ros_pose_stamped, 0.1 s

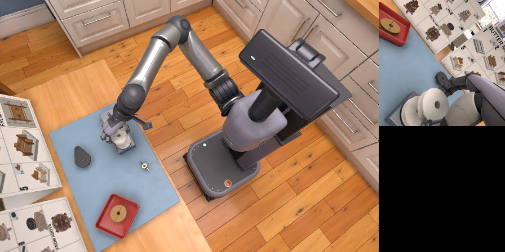R 500 -183 916, 0 -1 -100, 100 4 0, 49, tips 13 8 105, 20 70 105, 5 69 105, -8 35 47. Base. Camera 442 142 1640, -23 -31 -92, -87 49 6
pose: {position: {x: 0.5003, y: -0.1834, z: 0.9160}, orientation: {x: 0.693, y: 0.720, z: -0.002, w: 0.002}}
gripper: {position: 0.0487}
thumb: {thumb_x: 0.0126, thumb_y: 0.0083, thumb_z: 0.1046}
index: {index_x: 0.0200, index_y: 0.0699, index_z: 0.1053}
middle: {middle_x: 0.0054, middle_y: 0.0694, middle_z: 0.1049}
ring: {ring_x: -0.0083, ring_y: 0.0352, ring_z: 0.0472}
base: {forward: 0.0000, left: 0.0000, turn_left: 0.000}

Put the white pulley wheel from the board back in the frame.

pose: {position: {x: 0.5002, y: -0.1834, z: 0.9098}, orientation: {x: 0.693, y: 0.721, z: -0.002, w: 0.002}}
gripper: {position: 0.0339}
thumb: {thumb_x: 0.0136, thumb_y: 0.0258, thumb_z: 0.1025}
index: {index_x: 0.0193, index_y: 0.0608, index_z: 0.1049}
middle: {middle_x: 0.0044, middle_y: 0.0614, middle_z: 0.1039}
ring: {ring_x: -0.0083, ring_y: 0.0362, ring_z: 0.0472}
